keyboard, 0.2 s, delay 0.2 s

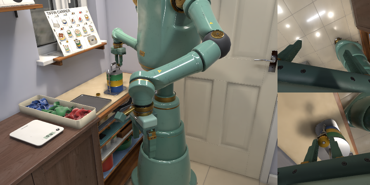R -157 508 1714, 0 100 0, 74 1 -67, 29. L 2 480 677, 0 100 0, -41 0 91, 110. Base. Camera 1489, -1 40 92, 100 3 0

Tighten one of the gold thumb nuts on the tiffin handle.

R> q12 z15
